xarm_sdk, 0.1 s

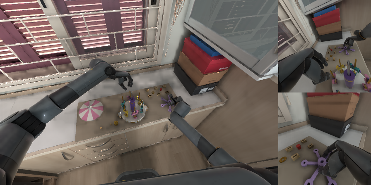R 571 -302 28, 43 35 -83, 51 -85 -9, 16, tips 17 23 124, 25 66 125, 6 45 63, -14 43 57. L 611 8 200, -22 -20 -96, -67 75 0, 20, tips 17 -29 123, 25 -65 124, 6 -66 124, -13 -40 66. Base. Camera 126 -10 731, 63 -7 -78, -12 -99 0
right.set_servo_cartesian([571.0, -301.5, 27.7, -173.5, -33.4, 27.2])
right.set_gripper_position(140)
right.move_thumb(16.8, 23.3, 123.8)
right.move_index(25.2, 66.2, 125.1)
right.move_middle(5.6, 45.1, 63.4)
right.move_ring(-13.6, 43.1, 56.5)
left.set_servo_cartesian([610.7, 7.7, 200.3, -179.8, -17.0, -138.3])
left.set_gripper_position(179)
left.move_thumb(17.1, -28.8, 123.0)
left.move_index(25.2, -65.3, 124.2)
left.move_middle(5.6, -65.8, 124.1)
left.move_ring(-13.1, -39.9, 66.3)
base.move(0.0, 0.0, 0.0)

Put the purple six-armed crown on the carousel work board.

right.set_servo_cartesian([570.7, -301.1, 27.9, -173.5, -33.4, 27.2])
right.set_gripper_position(196)
right.move_thumb(16.8, 17.3, 123.8)
right.move_index(26.2, 72.2, 125.1)
right.move_middle(5.6, 45.0, 65.4)
right.move_ring(-13.6, 42.1, 58.5)
left.set_servo_cartesian([610.7, 6.7, 200.2, -179.8, -17.0, -138.8])
left.set_gripper_position(193)
left.move_thumb(17.1, -27.9, 123.3)
left.move_index(25.2, -66.1, 124.4)
left.move_middle(5.6, -66.8, 124.4)
left.move_ring(-13.2, -39.7, 66.4)
